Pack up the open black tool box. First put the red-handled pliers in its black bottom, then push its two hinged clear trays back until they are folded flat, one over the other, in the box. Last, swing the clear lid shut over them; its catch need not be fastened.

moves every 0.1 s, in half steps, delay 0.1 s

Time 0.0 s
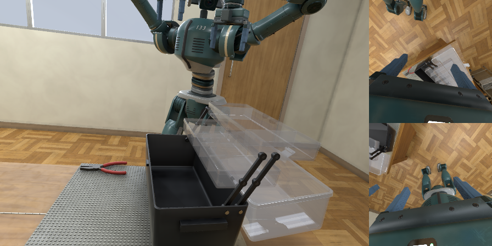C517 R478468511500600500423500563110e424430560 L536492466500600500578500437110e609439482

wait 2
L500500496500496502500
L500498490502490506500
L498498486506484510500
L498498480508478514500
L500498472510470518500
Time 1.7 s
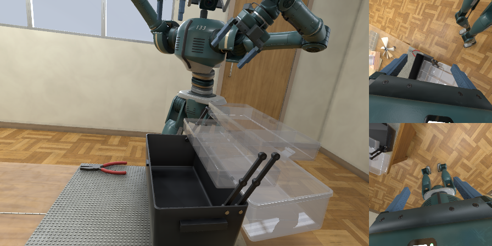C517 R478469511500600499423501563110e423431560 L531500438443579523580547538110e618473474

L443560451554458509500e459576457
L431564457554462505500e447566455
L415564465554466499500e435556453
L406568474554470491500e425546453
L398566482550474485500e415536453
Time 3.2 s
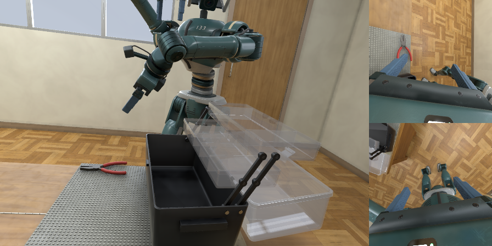C517 R478469511500600500423500563110e424431560 L460539423449578537506461592110e551489446

L454496485482486474500e428454517
L462492483478488476500e436458519
L466486481476490480500e442460521
L470478478478490484500e444460523
L474474478478490486500e454468523
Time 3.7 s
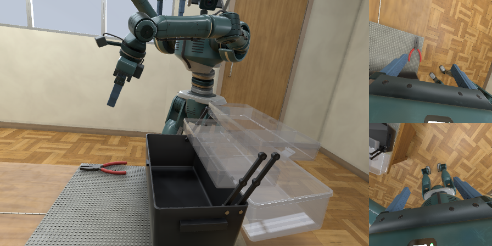C517 R478468511500600500423500563110e424430560 L449536418465592516488479597110e531477451

L478470478480492490500e460472521
L482472482482494492500e468476519
L486474484484494494500e474476516
L490480488488496496500
L492486492492496498500
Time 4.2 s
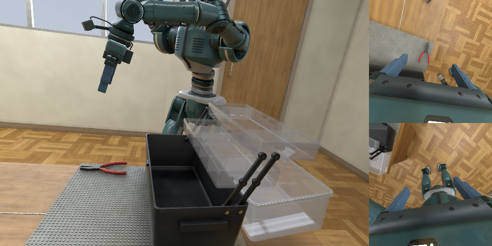C517 R478469511500600500423500563110e424430560 L444529413472596497480497598110e521469456

L496492496
L500496498498500500500
hold
hold
R500502500 L500502500
R500508500e500508500 L500508500e498508502
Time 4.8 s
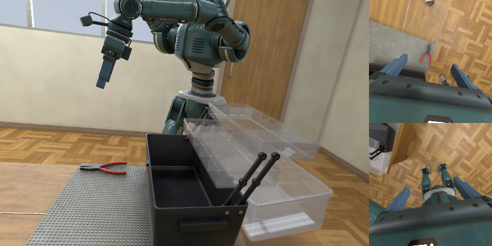C517 R478468511500600500423500563110e424430560 L443527413473596494479500598110e520467457

R500518500e500518500 L500520500e498520502
R500528500e500530500 L498530500e498530500
R500538500e500538500 L500540500e498538500
R500548500e498544500 L500548500e500546500
R500554500e496546498 L500552500e500548498
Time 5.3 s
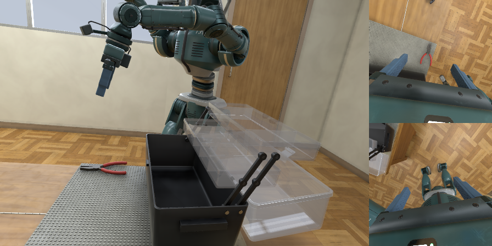C517 R478475511500600500423500563110e423437560 L443534413473596494479500598110e520474457

R500548500e496544498 L500548500e500544500
R498542500e500540500 L500542500e500540500
R500536500e502538502 L500536500e500538500
R500538500e502540500 L500538500e500540500
R500540500e500542500 L500540500e500542500
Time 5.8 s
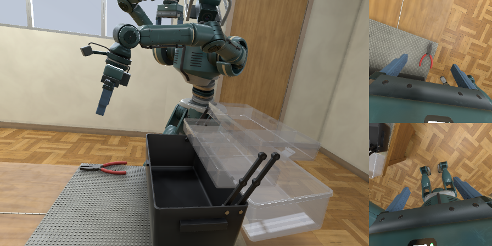C517 R478488511500600500423500563110e423448560 L443547413473596494479500598110e520486457

R500542500e500542500 L500542500e500542500
R500542500e500542500 L500542500e500542500
R500542500e500542500 L500542500e500542500
R500542500e500542500 L500540500e500542500
R500542500e500542500 L500542500e500542500
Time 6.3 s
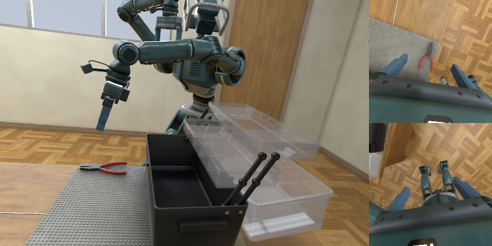C517 R478498511500600500423500563110e423460560 L443557413473596494479500598110e520497457

R500540500e500540500 L500540500e500540500
R500538500e500540500 L500538500e500540500
R500540500e500540500 L500540500e500540500
R500540500e500540500 L500540500e500540500
R500534500e502538500 L500534500e500538500
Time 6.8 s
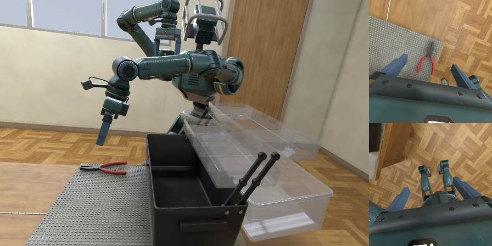C517 R478510511500600500423500563110e423471560 L443569413473596494479500598110e520508457

R500524500e504534502 L500526500e500532502
R500514500e504520502 L500514500e500520502
L500504500
hold
hold
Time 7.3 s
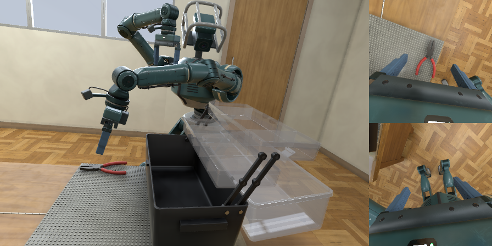C517 R478516511500600499423500563110e424478560 L443575413473596494479500598110e520515458

hold
hold
L498506500500500500460
L496512500500500500460
L492522500498500500460
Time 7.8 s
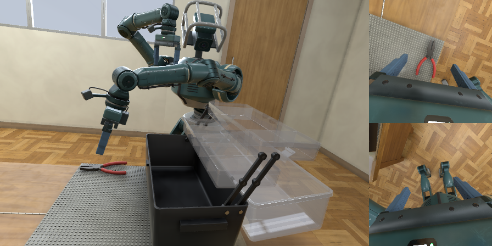C517 R478516511500600500423500563110e424478560 L443575412473596494479500598108e519515458

L492530498498500500460
L490538498498500498460
L488542496498500498467
L488542496498500500500
L490542496498500500500
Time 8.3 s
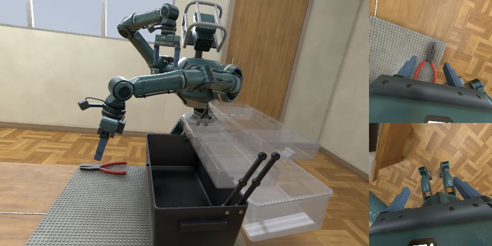C517 R478516511500600500423500563110e424478560 L440584412474596493479502598063e515522459

L490538498498500500500
L490532500498500500500
L492524498
L494516498498500500500
L496510498
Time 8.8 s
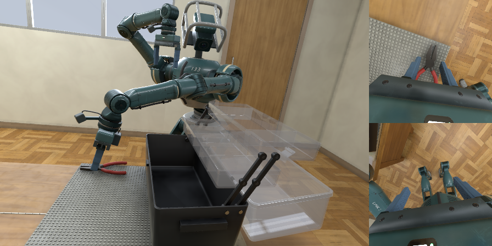C517 R478516511500600500423500563110e424478560 L438593412474596492479503598048e510530462

hold
L500500500
hold
hold
hold
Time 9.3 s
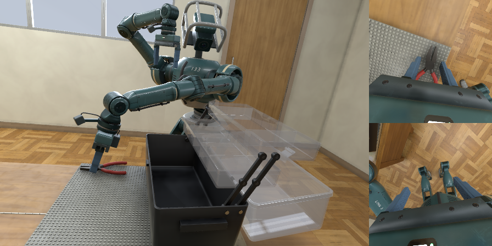C517 R478516511500600500423500563110e424478560 L437594411474596491479504598048e509531463

L500502500
hold
L500504500
L500506500
hold
L500504500
hold
L500500500
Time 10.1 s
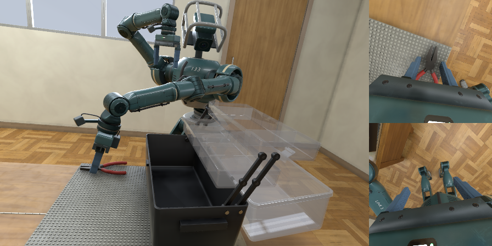C517 R478516511500600500423500563110e424478560 L437595411474596491479503598048e509531463

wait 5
L500500500500500500460
L500500500500500500460
L500500500500500500460
L500500500500500500461
hold
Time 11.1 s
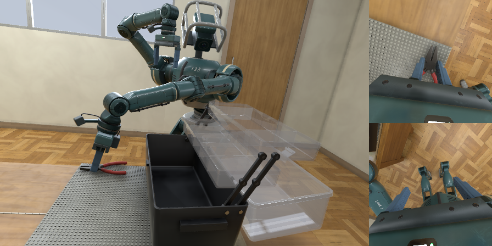C517 R478516511500600500423500563110e424478560 L437595411474596491479504598029e509531463

hold
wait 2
R500498500 L500498500
R500490500e500490500 L500490500e500490500
R500476500e500476500 L500476500e500476500
R500464500e500464500 L500462500e500464500
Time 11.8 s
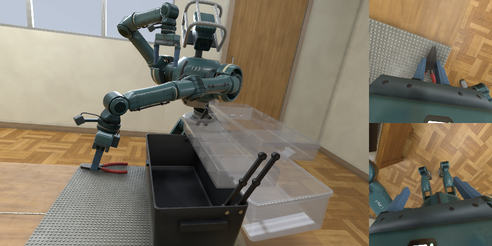C517 R478514511500600500423500563110e424477560 L437593411474596491479503598023e509531463

R500456500e502458500 L500452500e502456498
R500450500e502456500 L500446500e502450498
R500450502e502456500 L500448500e502452498
R500456502e500458500 L500454500e500456500
R500460500e500460500 L500460500e500458500
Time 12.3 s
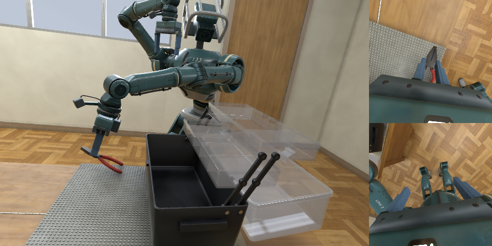C517 R478503511500600500423500563110e424466560 L437582411474596491479504598023e509519463

R500464500e500460500 L500462500e500460500
R500462500e500460500 L500460500e500460500
R500460500e500460500 L500458500e500460500
R500458500e500460500 L500456500e500458500
R500460500e500460500 L500458500e500460500
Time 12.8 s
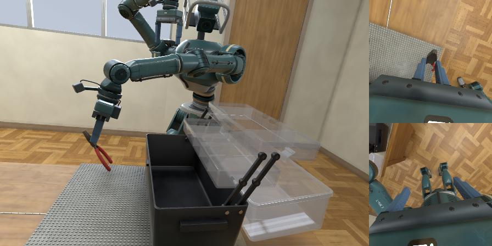C517 R478491511500600500423500563110e424455560 L437570411474596491479503598023e509508463

R502460500e500460500 L500458500e500460500
R500462500e500460500 L500460500e500460500
R500462500e498460500 L500460500e500460500
R500462502e498460500 L500460500e500460500
R500468502e498462500 L500466500e498462502
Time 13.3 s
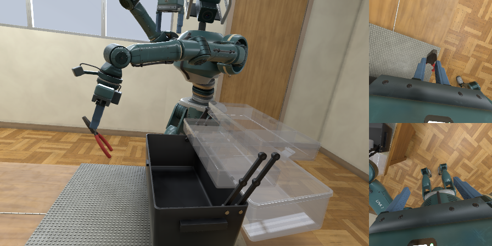C517 R478481511500600500423500563110e424444560 L437560411474596491479504598023e509497463

R500478500e496470500 L500478500e498474502
hold
hold
L500498500
hold
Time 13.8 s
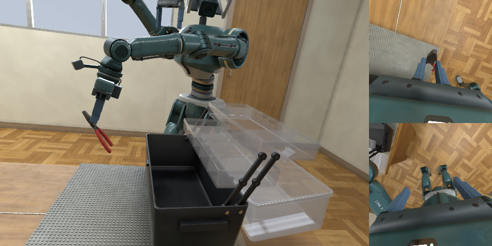C517 R478476511500600500423500563110e423438560 L437555411474596491479504598023e509492463

hold
L502494500
L506490500
L508484500
L508478500500498498500
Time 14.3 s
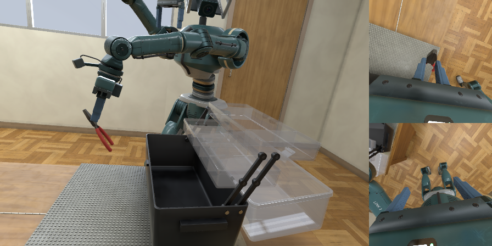C517 R478476511500600500423500563110e423438560 L438554411474596491479504598023e510490462

L510472498
L514468500502498498500
L522464500502498496500
L532462501502496494500
L538462499502494494500
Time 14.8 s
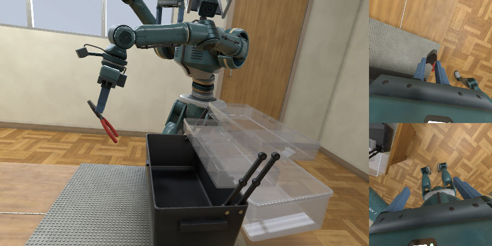C517 R478476511500600500423500563110e424438560 L441547411476597491478503597023e515483459

L546466497504492492500
L552472495506490490500
L554476493506488488500
L558480493506488488500
L562484491508488488500
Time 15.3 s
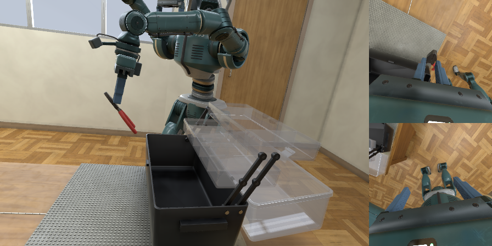C517 R478476511500600500423500563110e423438560 L455538410486599493469502595023e524474455

L566488487508486488500
L566494485508486488500
L564500485508488488500
L564504487508488486500e528510490
L564508489508490486500e530516488
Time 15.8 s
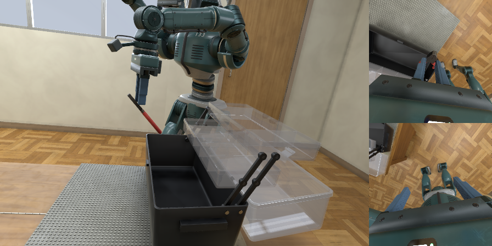C517 R478476511500600500423500563110e423438560 L471537406496600499458499591023e533472452

L560514489508490486500
L556522491508490486500
L552530495508492486500
L548538497508496486500
L544544499508498486500
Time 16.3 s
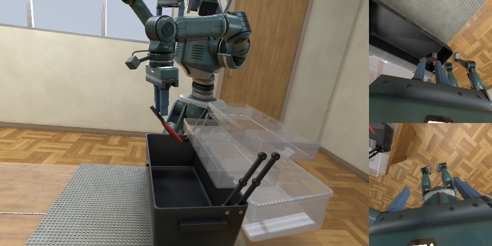C517 R478476511500600500423500563110e423438560 L487542404509599506450499587023e538476450

L538550499508498488500
L532552499506498488500e496542496
L526548502504500488500
L522542506504502490500
L516536506504502492500
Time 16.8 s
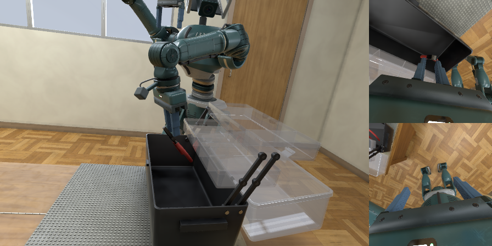C517 R478476511500600500423500563110e424438560 L498557404521597513449500586023e538485449

L512530502502502494500
L508526502502502496500
L504520502
L500514502500502498500
L498506500
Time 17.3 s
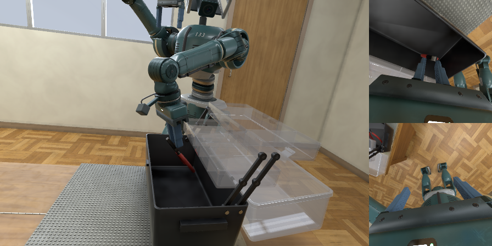C517 R478476511500600500423500563110e424438560 L500564405525596515450500587023e536490449

L500502500
hold
hold
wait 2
L500502502
L500506502
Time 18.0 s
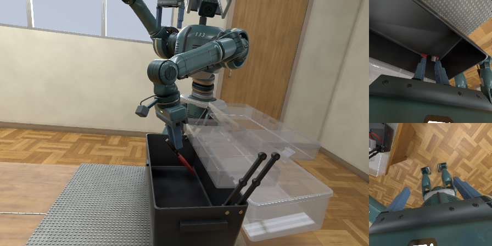C517 R478476511500600500423500563110e424438560 L500565405526596514451501587023e535491449

L500508500500502500500
L500510500
L500512500500502500500
L498510498500502500500
L496508498500504500500
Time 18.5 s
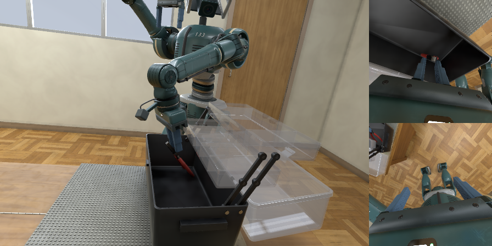C517 R478476511500600500423500563110e424438560 L500568405526596514452500588023e535493449

L496508500
L496508500498502502500
L496508498498504502500
L496506498
L494508498500502502500
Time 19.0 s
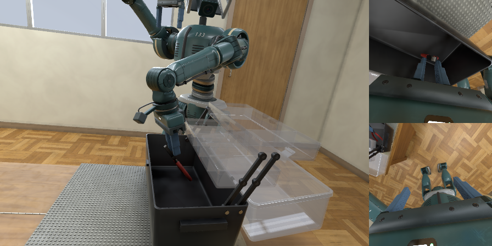C517 R478476511500600500423500563110e424438560 L499570404525596512454501589023e534494450

L494508498500504504500
L496510498498504502500
L496512498498502502500
L496512498498502504500
L496512498498504504500
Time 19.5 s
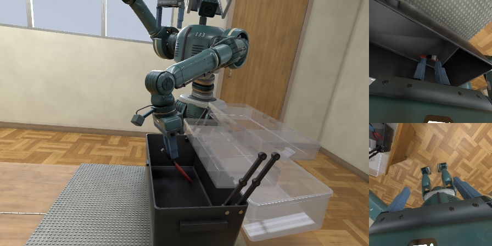C517 R478476511500600500423500563110e424438560 L498573404524597510457501590023e533496450

L498512498
L496514498500502504500
L494512498498502504500
L496512498498502504500
L498512498498502504500
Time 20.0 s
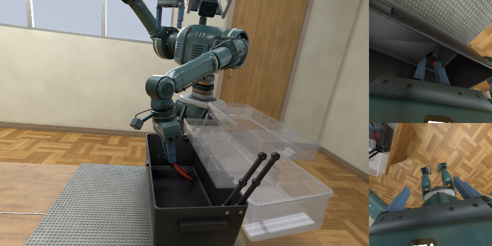C517 R478476511500600500423500563110e424438560 L497577403521597509459501591023e533498450

L498512498498502504500
L498512500500504504500
L498512502500504504500
L498512500498502504500
L498514500498502504500
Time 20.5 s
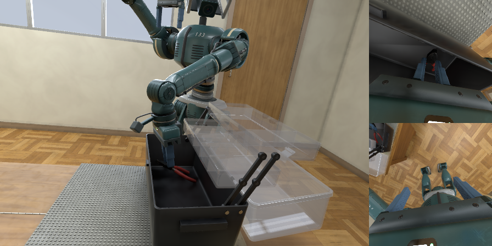C517 R478476511500600500423500563110e424438560 L496580403518598507462500592023e534499450

L498514498498502504500
L498512498498502504500
L498510498498502504500
L500510500498502504500
L500510500498502504500
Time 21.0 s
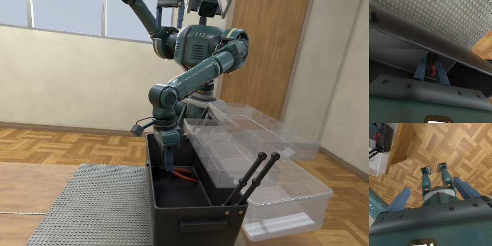C517 R478476511500600500423500563110e424438560 L496583403514599505463500593023e535500450

L498510500498502504500
L498512500498502504500
L500512500500502504500
L500510500500502504500
L500508500498500504500
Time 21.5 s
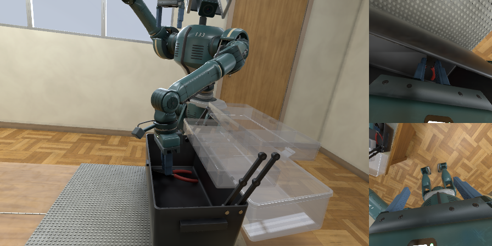C517 R478476511500600500423500563110e424438560 L495587403511599504465500594023e537501449

L500510500498500504500
L500510500498502504500
L500510500
L498510500498502504500
L498510500
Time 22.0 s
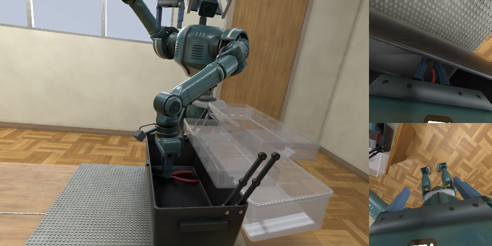C517 R478476511500600500423500563110e424438560 L495589403508600502466500594023e539502449

L498510498498502504500
L498510498
L500508498500500504500
L500504498500500502500
L500500500
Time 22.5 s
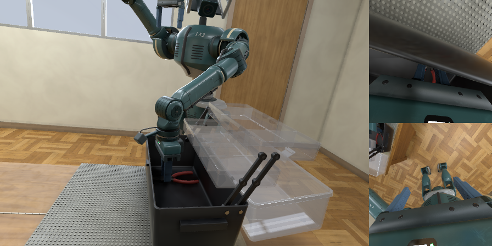C517 R478476511500600500423500563110e424438560 L495592403504600502467500594023e540504449

hold
hold
L500498500500500500517
hold
L500500500
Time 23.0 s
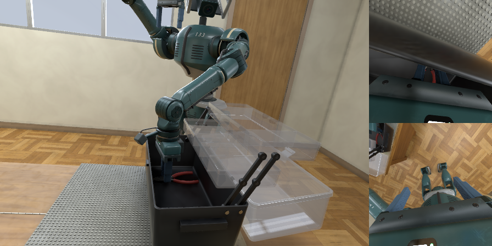C517 R478476511500600500423500563110e424438560 L495592403504600501467500595026e540504449

hold
hold
L500498500
L500492500
L502486500500500498500
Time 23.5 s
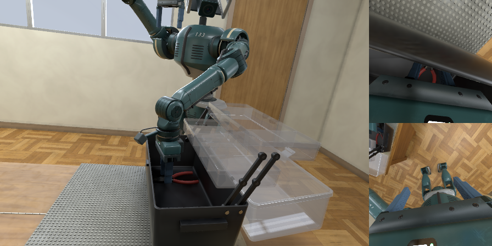C517 R478476511500600500423500563110e424438560 L495592403504600501467500595040e540504449

L502482500
L502476500502500496500
L502468498
L500462498502500496500
L502456498502498496500
